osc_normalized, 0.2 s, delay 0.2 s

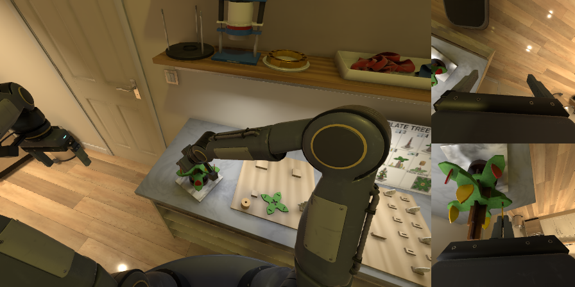R 467 107 1058, 38 42 -82, -75 66 0, 2. L 400 464 1163, 0 0 -100, 0 100 0, 110. Base. Camera 54 0 1586, 70 -2 -71, -3 -100 0

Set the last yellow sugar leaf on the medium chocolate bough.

[-0.003, 0.002, -0.009, 0.000, 0.000, 0.000, 0.91, 0.000, 0.000, 0.000, 0.000, 0.000, 0.000, -1.00, 0.000, 0.000, 0.000]
